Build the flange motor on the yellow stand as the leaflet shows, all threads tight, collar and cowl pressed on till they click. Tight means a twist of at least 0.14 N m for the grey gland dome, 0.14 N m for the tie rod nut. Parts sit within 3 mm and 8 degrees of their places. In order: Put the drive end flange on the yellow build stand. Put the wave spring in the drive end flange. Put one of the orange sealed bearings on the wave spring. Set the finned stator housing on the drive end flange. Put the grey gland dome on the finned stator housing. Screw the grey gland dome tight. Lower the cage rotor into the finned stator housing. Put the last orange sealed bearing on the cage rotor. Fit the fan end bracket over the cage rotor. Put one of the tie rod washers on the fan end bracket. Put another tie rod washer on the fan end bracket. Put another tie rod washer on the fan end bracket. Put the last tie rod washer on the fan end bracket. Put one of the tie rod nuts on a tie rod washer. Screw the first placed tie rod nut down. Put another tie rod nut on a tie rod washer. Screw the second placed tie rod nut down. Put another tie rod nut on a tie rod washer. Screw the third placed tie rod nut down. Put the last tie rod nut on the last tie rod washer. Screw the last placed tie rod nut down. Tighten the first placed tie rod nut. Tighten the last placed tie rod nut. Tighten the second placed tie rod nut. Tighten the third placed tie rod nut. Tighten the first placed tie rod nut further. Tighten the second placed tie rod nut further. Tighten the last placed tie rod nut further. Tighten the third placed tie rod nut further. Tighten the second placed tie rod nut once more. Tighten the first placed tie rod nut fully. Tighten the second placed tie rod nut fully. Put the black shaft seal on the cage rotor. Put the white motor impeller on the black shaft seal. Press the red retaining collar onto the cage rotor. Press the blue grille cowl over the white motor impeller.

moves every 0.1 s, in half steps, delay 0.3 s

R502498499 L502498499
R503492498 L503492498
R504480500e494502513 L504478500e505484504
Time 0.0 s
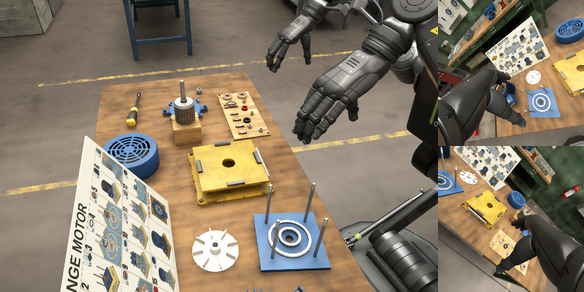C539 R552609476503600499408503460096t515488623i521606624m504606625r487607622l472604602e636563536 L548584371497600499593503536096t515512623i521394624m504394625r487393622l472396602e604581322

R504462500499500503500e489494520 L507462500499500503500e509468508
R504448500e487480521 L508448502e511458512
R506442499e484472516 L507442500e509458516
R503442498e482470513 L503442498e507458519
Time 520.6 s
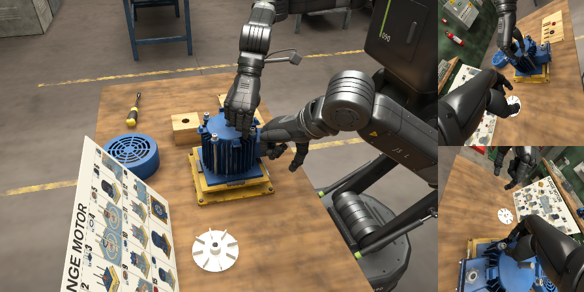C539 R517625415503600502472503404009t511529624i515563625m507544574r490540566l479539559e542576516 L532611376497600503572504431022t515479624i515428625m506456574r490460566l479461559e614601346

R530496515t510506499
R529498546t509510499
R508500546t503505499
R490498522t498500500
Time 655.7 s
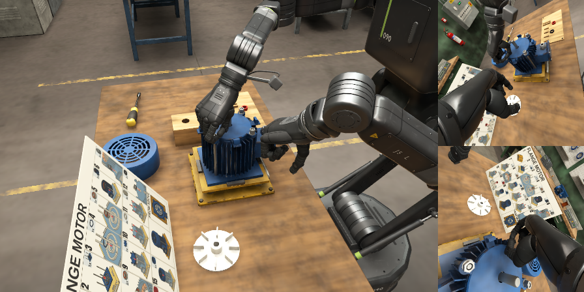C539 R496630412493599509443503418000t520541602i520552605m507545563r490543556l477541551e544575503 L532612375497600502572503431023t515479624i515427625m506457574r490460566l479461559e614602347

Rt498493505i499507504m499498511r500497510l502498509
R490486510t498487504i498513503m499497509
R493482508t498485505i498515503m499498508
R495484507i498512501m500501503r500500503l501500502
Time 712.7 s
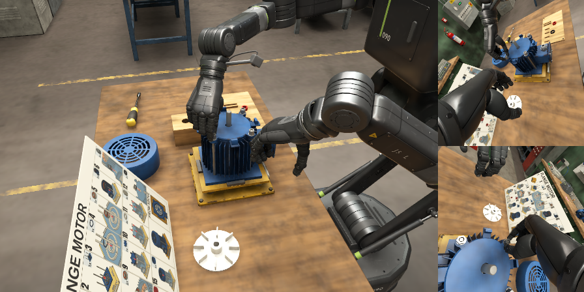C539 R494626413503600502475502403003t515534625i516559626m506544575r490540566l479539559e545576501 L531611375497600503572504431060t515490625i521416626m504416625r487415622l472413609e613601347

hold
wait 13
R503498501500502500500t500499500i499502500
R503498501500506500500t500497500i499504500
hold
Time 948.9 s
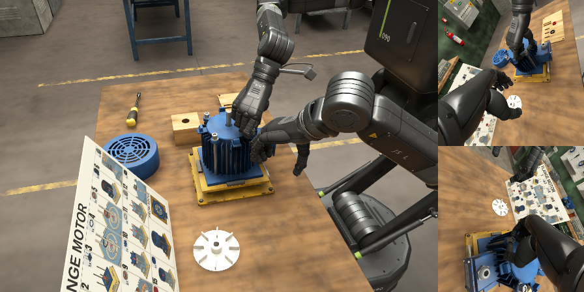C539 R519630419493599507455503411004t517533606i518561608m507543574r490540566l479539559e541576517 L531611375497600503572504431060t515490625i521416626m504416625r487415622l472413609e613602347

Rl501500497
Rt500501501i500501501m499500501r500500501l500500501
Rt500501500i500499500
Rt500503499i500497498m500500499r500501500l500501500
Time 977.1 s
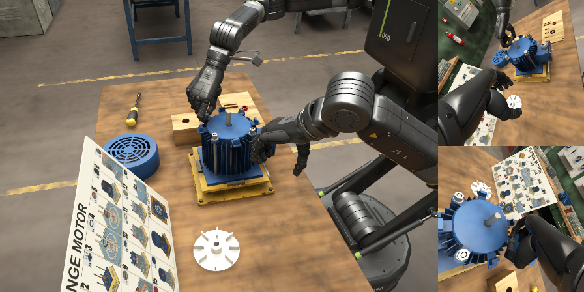C539 R489630437493600506455502411002t517535606i519559608m507545563r490543556l478542551e542578527 L531611375498600503572504431060t515490625i521416626m504416625r487415622l472413609e613601347

hold
R501500506500504500500t503513493i503484490e498494497
R501500506500508500500e498494497
R501500506500510500500i503484490e499494498
R501502506502508499500
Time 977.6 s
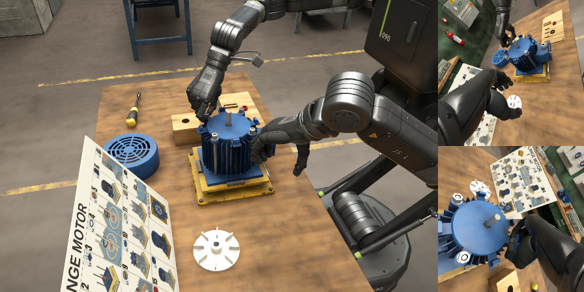C539 R490630437493600507453503412002t517534606i518559608m507545563r490543556l478542551e542578527 L531611375498600503572504431060t515490625i521416626m504416625r487415622l472413609e613601347

hold
hold
hold
hold
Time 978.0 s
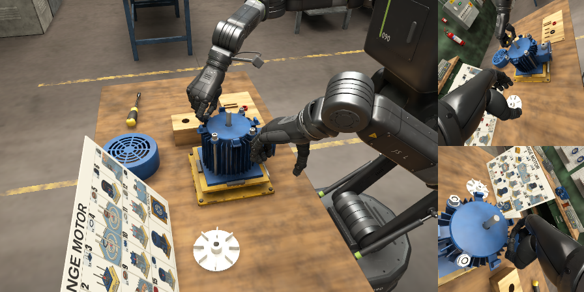C539 R490630437493600507449503414002t516534606i518559608m507545563r490543556l478542551e541577526 L531611375497600503572504431060t515490625i521416626m504416625r487415622l472413609e613601347

R500500507500506500500t504514492
R500500507500508500500
R501500509500508500500t505515492
R501500509502508499500
hold
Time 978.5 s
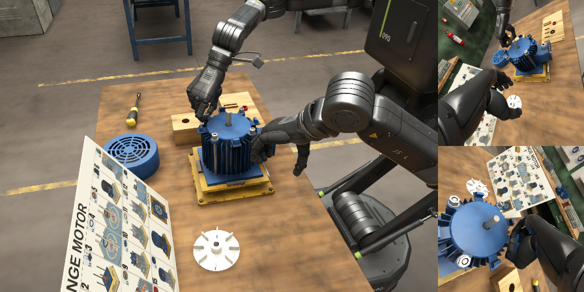C539 R490630437494600507448503415002t516534606i518559608m507545563r490543556l478542551e541577526 L531611375498600503572504431060t515490625i521416626m504416625r487415622l472413609e613601347

hold
R499502510501504502500
R499502510501506502500
R499502510502508499500
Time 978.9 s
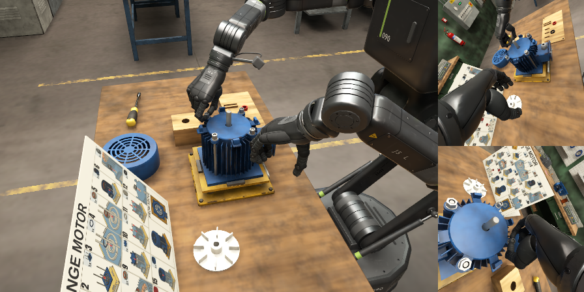C539 R490630437494600507445503417003t516534606i518559608m507545563r490543556l478542551e541576526 L531611375498600503572504431060t515490625i521416626m504416625r487415622l472413609e613601347

R496502509502508499500
hold
hold
hold
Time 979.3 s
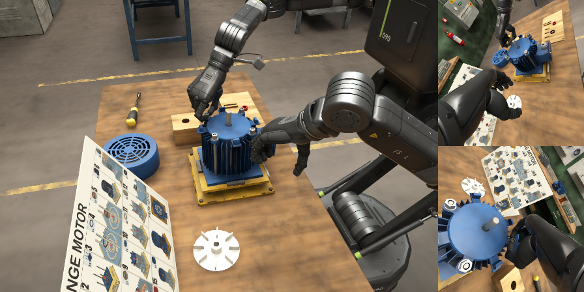C539 R490630437494600507442503418003t516534606i518559608m507545563r490543556l478542551e541576526 L531611375497600503572504431060t515490625i521416626m504416625r487415622l472413609e613601347

R497502511502506499500
R497502511502508499500
R497502511500510500500
R498502513501508502500
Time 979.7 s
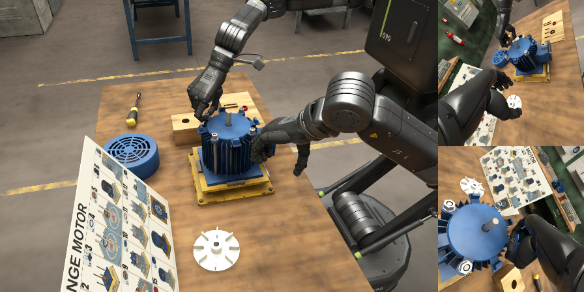C539 R490630437494600507442503419003t516534606i518559608m507545563r490543556l478542551e541576526 L531611375497600503572504431060t515490625i521416626m504416625r487415622l472413609e613601347

hold
R498502513502504499500
hold
hold
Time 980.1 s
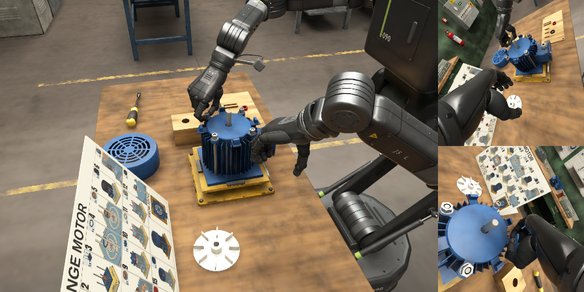C539 R490630437494600508438502421003t516534606i518559608m507545563r490543556l478542551e541576526 L531611375497600503572504431060t515490625i521416626m504416625r487415622l472413609e613601347

R496500514502498499500t503508496i502491495
R496498514502494499500t499500500i500499500
R495498512500494500500t500499500i500501500
R497498511501494502500t499498500i499502500
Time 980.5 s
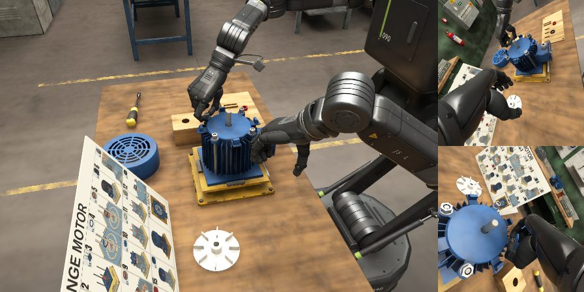C539 R490630437495600508438503421003t517534606i518559608m507545563r490543556l478542551e541576526 L531611375497600503572504431060t515490625i521416626m504416625r487415622l472413609e613601347

R501498506500492500500t500497501i500502500
R500496504500494500500t500496500i500502499
R500490504i499504499m500499504r500499504l500498503
R500486504m500499506l500499503
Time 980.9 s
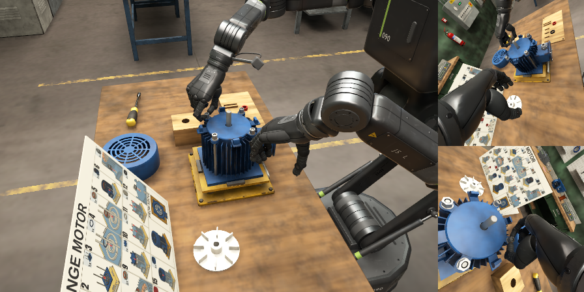C539 R489630438494600508442503418006t517533606i518562609m507545563r490543556l478542551e541576526 L531611375498600503572504431060t515490625i521416626m504416625r487415622l472413609e613601347

R502488503m500500506r501497504l501498506
Rm500500506r500499505l501499504
Ri500499499m500500505r500499505l500500503
Rm499499504r500500504l500500502
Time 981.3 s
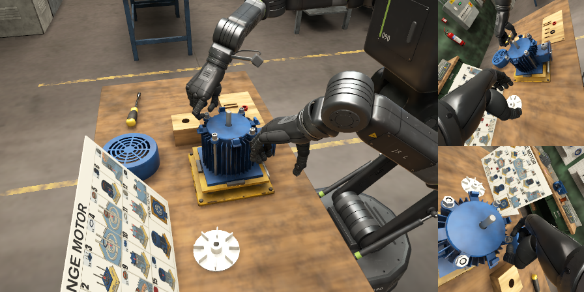C539 R489628439494600508444503417011t517529606i517566608m507544567r490542559l478541553e541576527 L531611375497600503572504431060t515490625i521416626m504416625r487415622l472413609e613601347

R501492502i500499500l500500502
R503472501r500500502
R504450500m500500501
R506440494l501499501
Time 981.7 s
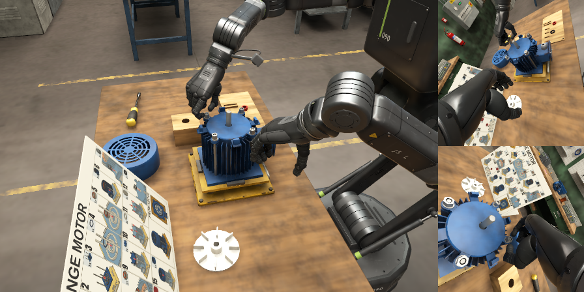C539 R489628439494600508444503417010t517529606i517565607m506543573r490540565l478540558e541576527 L531611375498600503572504431060t515490625i521416626m504416625r487415622l472413609e613601347

R507444484499498498500
R511462459497498495500e499478462
R515482434496496493500
R519492413495496491500
